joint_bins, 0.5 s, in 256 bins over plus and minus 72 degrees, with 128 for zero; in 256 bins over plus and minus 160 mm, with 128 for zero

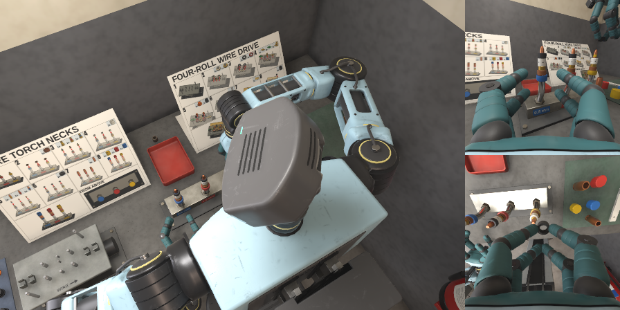R joints 79 35 -80 126 -95 98 4, 340 -71 226, -1 -1 -100, -8 -100 1, 14, tips 18 -13 130, 19 17 130, -19 4 131, -19 -7 131. L joints 29 55 -121 111 -101 -92 -140, 290 151 120, 90 -38 22, -39 -92 0, 42, tips 19 29 131, 19 -30 132, -19 -29 131, -19 29 131. Torso joints 784. Base. Camera -88 165 1079, 45 -23 -86, -49 -87 -2

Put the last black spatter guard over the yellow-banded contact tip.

126 125 125 126 124 126 129 0 128 128 128 128 128 128 128 128 128 128 128 128 128 128 128 128 128 128 128 96 128 128 128 128 128 128 128 128 128 128 128 128 128 128 128 128
